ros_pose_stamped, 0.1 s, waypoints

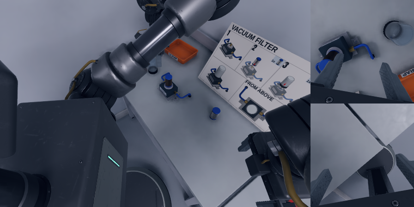R 454 43 1110, 0 0 -100, 0 -100 0, 110. L 263 578 1011, 0 1 -100, 12 99 0, 63. Base. Camera 248 -18 1524, -3 56 -83, 100 -4 -6
right_pose: {position: {x: 0.4542, y: 0.0427, z: 1.1096}, orientation: {x: 1.000, y: 0.000, z: 0.000, w: 0.000}}
right_gripper: {position: 0.1100}
left_pose: {position: {x: 0.2625, y: 0.5779, z: 1.0115}, orientation: {x: -0.062, y: -0.998, z: -0.002, w: 0.000}}
left_gripper: {position: 0.0626}
base: {forward: 0.0000, left: 0.0000, turn_left: 0.000}

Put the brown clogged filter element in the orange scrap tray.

right_pose: {position: {x: 0.4546, y: 0.0427, z: 1.1095}, orientation: {x: 1.000, y: 0.000, z: 0.000, w: 0.000}}
left_pose: {position: {x: 0.2845, y: 0.5350, z: 1.0109}, orientation: {x: -0.154, y: -0.988, z: 0.003, w: 0.000}}
base: {forward: 0.0000, left: 0.0000, turn_left: -0.001}
